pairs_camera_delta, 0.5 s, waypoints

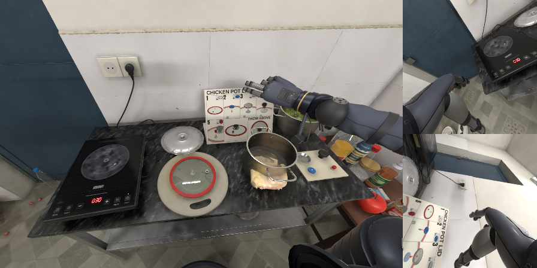R 214 -149 549, -12 -37 92, -92 -31 -24, 96, tips 15 -12 123, 24 105 124, 6 106 125, -10 40 66, -22 39 60. L -524 232 286, 0 73 68, 31 65 -70, 96, tips 15 12 123, 21 -106 124, 4 -106 125, -13 -107 122, -28 -104 102. Base. Head -18 43. Camera 578, 0 -73 -68

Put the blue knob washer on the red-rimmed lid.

R: position x=+170 y=+42 z=-1 rotation rx=-22.8 ry=+3.3 rz=+50.5 thumb thumb_x=+0 thumb_y=+0 thumb_z=+0 index index_x=-1 index_y=+0 index_z=+0 middle middle_x=+0 middle_y=+0 middle_z=+0 ring ring_x=+0 ring_y=+0 ring_z=+0 little little_x=+0 little_y=+0 little_z=+0 | L: position x=+0 y=+1 z=+0 | base forward=+0 left=+0 turn_left=+0.0
